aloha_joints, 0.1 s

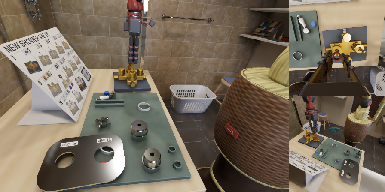R joints 40 24 30 79 0 46 -35, 512 -408 157, 0 0 -100, -9 -100 0, 28. Torso joints 258. Camera 631 310 372, -23 -83 -51, -97 22 8
[0.704, 0.418, 0.523, 1.387, 0.001, 0.804, -0.619, 0.21, 0.258]

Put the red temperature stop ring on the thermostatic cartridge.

[0.704, 0.435, 0.528, 1.380, 0.001, 0.789, -0.619, 0.18, 0.258]
